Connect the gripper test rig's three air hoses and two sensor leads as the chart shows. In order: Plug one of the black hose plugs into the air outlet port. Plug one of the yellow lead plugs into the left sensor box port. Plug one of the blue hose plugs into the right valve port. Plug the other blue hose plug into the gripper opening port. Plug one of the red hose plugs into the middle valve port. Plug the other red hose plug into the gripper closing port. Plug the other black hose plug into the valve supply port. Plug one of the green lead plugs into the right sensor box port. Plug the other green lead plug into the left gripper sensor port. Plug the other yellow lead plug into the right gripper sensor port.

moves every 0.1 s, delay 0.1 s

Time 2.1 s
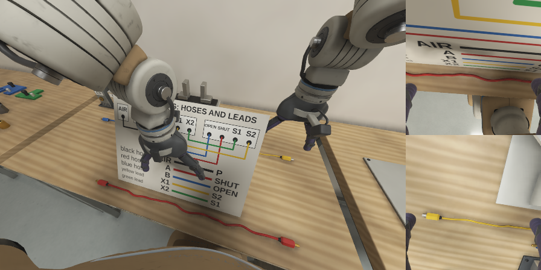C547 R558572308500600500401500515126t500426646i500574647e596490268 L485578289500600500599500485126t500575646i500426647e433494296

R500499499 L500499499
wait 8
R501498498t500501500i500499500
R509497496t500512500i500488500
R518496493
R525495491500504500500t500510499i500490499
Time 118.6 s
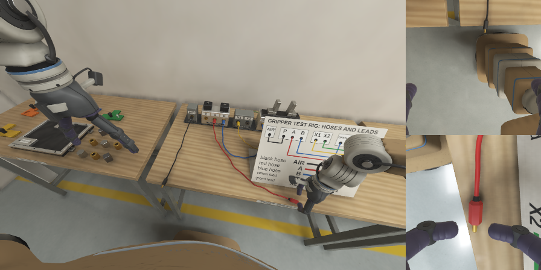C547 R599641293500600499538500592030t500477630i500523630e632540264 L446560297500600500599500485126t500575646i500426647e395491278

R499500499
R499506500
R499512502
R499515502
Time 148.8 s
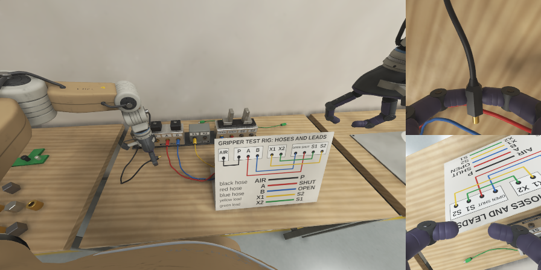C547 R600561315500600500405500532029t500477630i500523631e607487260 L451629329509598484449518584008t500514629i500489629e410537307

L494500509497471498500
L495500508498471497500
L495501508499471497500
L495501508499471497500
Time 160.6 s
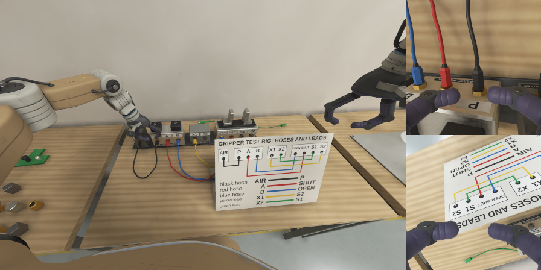C547 R600562315500600500405500532029t500477630i500523631e607488260 L443623356528596501404528494026t500522630i500479630e406539305

L510447490499503507500e516455501
L512445490499503507500e521453499
L512446491499502507500e527453497
L512446491500502508500e531453494
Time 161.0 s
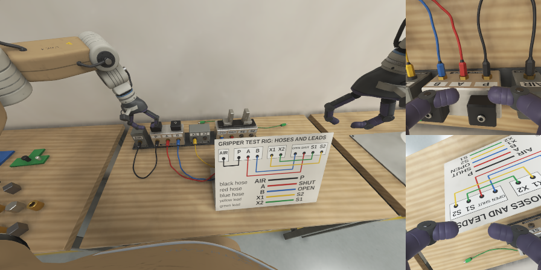C547 R600562315500600499405500532029t500477630i500523631e607488260 L446598352518598500402518497028t500523630i500478631e409520304

L513447491500502508500e535454490
L513448491500503507500e539455487
L511453491500502506500e539464487
L509459492500502506500e536474488
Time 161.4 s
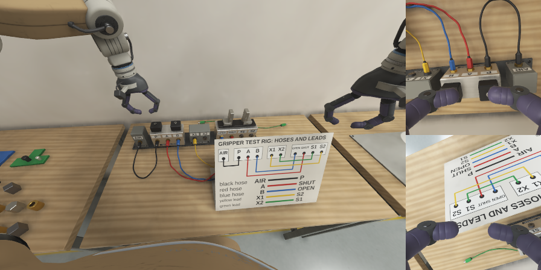C547 R600562315500600500405500532029t500477630i500523631e607488260 L451576349507600500400507501028t500523630i500478631e421500299

L507467494500502505500e532481489
L505479496e524488493
L501491497e513496497
Le506501501
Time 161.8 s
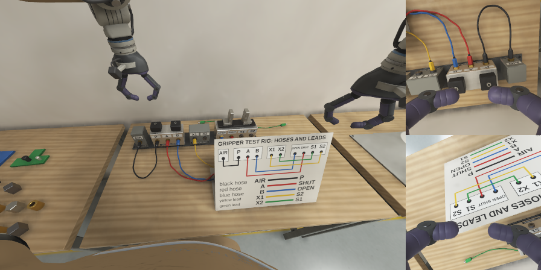C547 R600562316500600500405500532029t500477630i500523631e607488260 L454562347500600500400500503028t500523630i500478631e432490294

hold
L499499498
hold
hold
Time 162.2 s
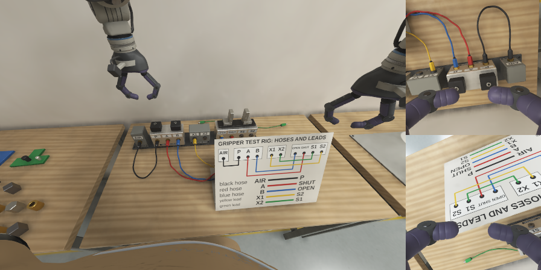C547 R600562315500600500405500532029t500477630i500523631e607488260 L454562347500600500400500503028t500523630i500478631e433490294

L499500498
hold
L499500498
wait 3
B500500503
B500500510
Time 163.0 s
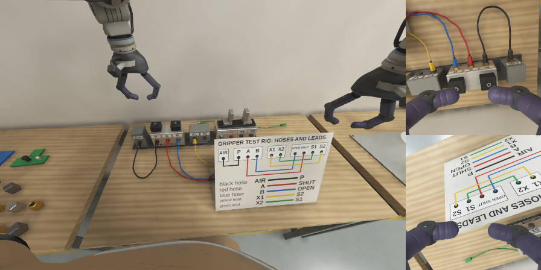C547 R600562315500600500405500532029t500477630i500523631e607488260 L454562347500600500400500503028t500523630i500478631e433490294

B500500517
B500500524
B500500531
B500501538
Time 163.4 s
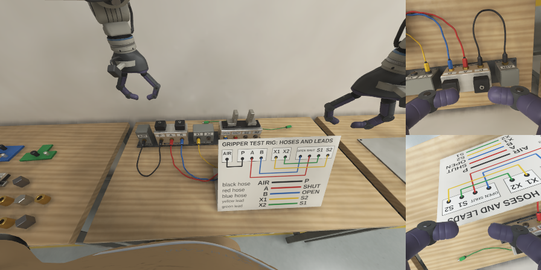C547 R600562315500600500405500532029t500477630i500523631e607488260 L454562347500600500400500503028t500523630i500478631e432490294

B500501544
B500500550
B499500557
B499501562
